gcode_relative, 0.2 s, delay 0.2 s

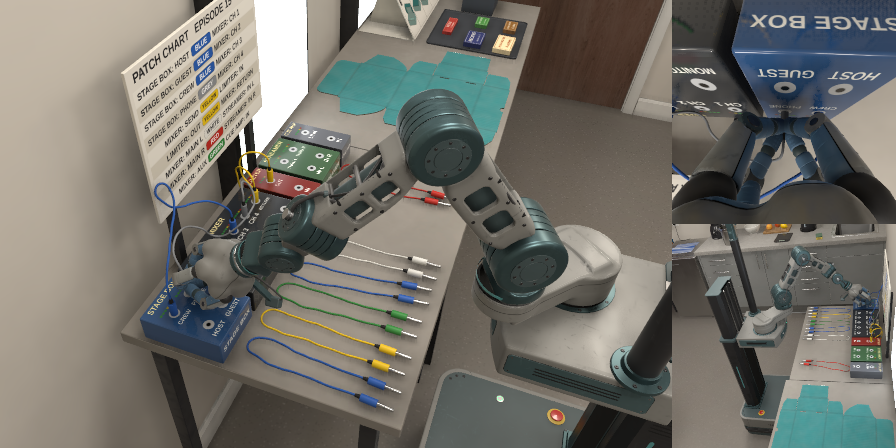R 693 261 938, 73 -3 -68, 49 73 49, 4, tips 0 -8 156, 8 0 157, 0 15 158, -15 0 157. Base. Camera 215 845 1758, 24 -69 -68, -94 -35 2

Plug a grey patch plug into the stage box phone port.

G91 G1 X-0.4 Y0.1 Z-1.0 A0.0 B0.0 C0.0 S0.0
